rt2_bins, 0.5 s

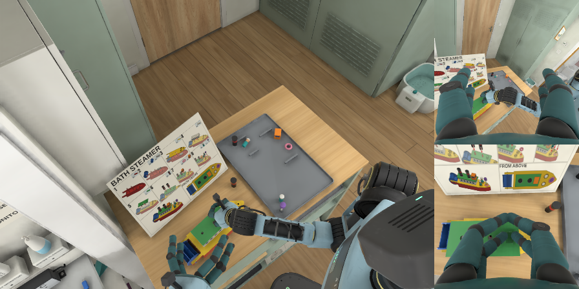R 495 -123 135, 58 -22 -79, -35 -93 1, 0, tips 19 -2 130, 19 7 131, -19 16 130, -19 -6 130. L 415 74 493, 25 -95 -18, -87 -30 38, 112, tips 19 66 131, 19 -66 131, -19 -66 131, -19 66 131. Base. Camera 254 215 1241, 28 -45 -85, -89 -45 -6

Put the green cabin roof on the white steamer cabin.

0 130 128 119 133 125 125 255 128 128 128 128 128 128 128 128 128 128 128 128 128 128 128 128 128 128 0 128 128 128 128 128 128 128 128 128 128 128 128 128 128 128
